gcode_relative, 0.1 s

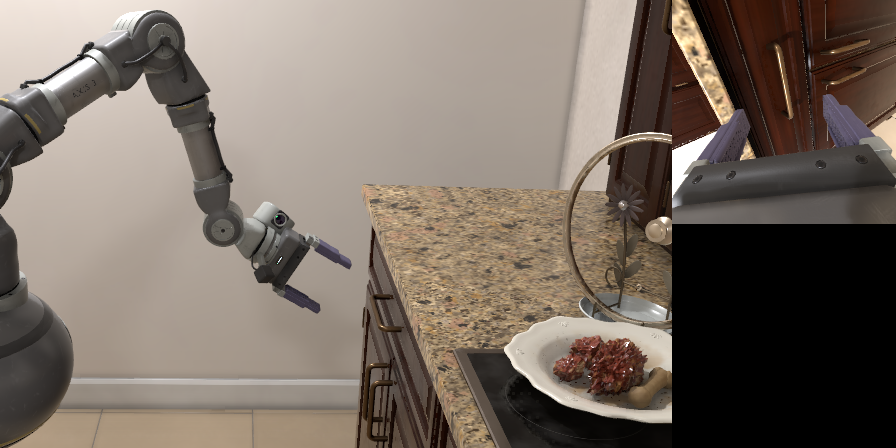R 597 -226 114, 61 -61 -51, -36 36 -86, 92. Camera -624 -1204 785, 74 59 -33, 64 -77 6

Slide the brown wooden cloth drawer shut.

G91 G1 X-3.7 Y3.6 Z3.4
